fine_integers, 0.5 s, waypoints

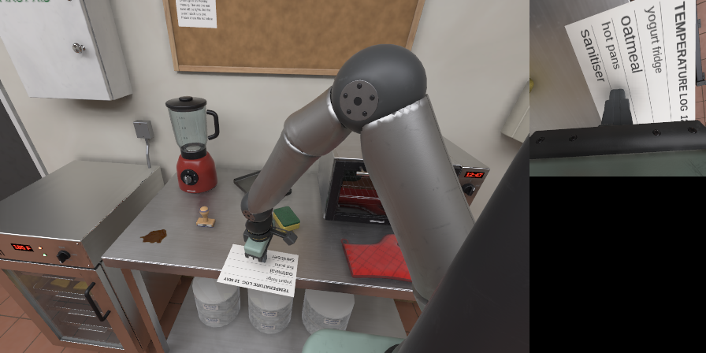R 325 330 13, 17 -5 -98, -95 25 -18, 0. Base. Camera -162 269 579, 86 10 -51, 12 -99 1
32494,32968,1343,-18536,23920,-2164,0,0,0,0

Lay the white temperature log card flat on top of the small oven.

31084,33420,3653,-18338,23634,-2757,1500,-1,1,0
